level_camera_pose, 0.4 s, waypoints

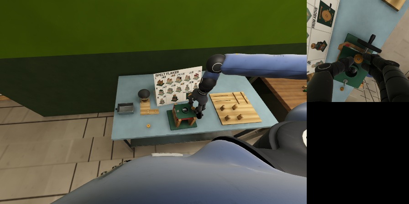R 287 707 413, 0 100 0, 50 0 -87, 21, tips 0 -22 176, 15 21 178, -15 21 178. Base. Camera 888, 0 84 54, 100 0 0
R572677353500600500550500413021t500500500i500500500m500500500 B500500500

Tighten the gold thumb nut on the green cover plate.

R571677353500600500596500473018t500501500m500498500
